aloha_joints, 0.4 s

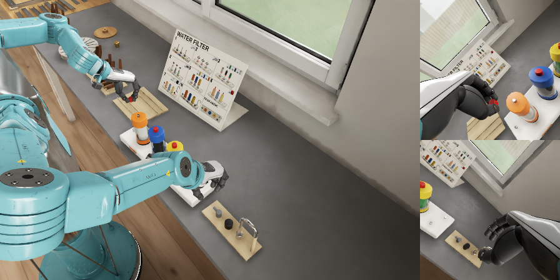R joints 27 115 -50 125 68 -24 41, 358 -465 265, 0 0 -100, 100 -1 0, 33, tips 15 23 124, 24 71 125, 6 71 126. L joints 74 27 -88 126 33 -94 90, 409 44 230, 3 -3 -100, -100 8 -3, 8, tips 15 -35 124, 24 -56 125, 6 -60 125. Torso joints 382. Base. Camera 70 -820 948, 44 53 -73, 77 -64 0
[1.300, 0.477, -1.535, 2.202, 0.571, -1.642, 1.578, 0.08, 0.015, -0.035, 0.124, 0.024, -0.056, 0.125, 0.006, -0.060, 0.125, 0.464, 2.015, -0.868, 2.188, 1.194, -0.418, 0.718, 0.34, 0.015, 0.023, 0.124, 0.024, 0.071, 0.125, 0.006, 0.071, 0.126, 0.382, 0.000, 0.000, 0.000]

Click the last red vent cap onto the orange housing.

[1.260, 0.369, -1.600, 2.108, 0.484, -1.622, 1.631, 0.00, 0.016, -0.046, 0.121, 0.023, -0.051, 0.123, 0.006, -0.054, 0.122, 0.464, 2.018, -0.867, 2.189, 1.197, -0.417, 0.717, 0.35, 0.015, 0.022, 0.124, 0.024, 0.071, 0.125, 0.006, 0.071, 0.126, 0.382, 0.000, 0.000, 0.000]
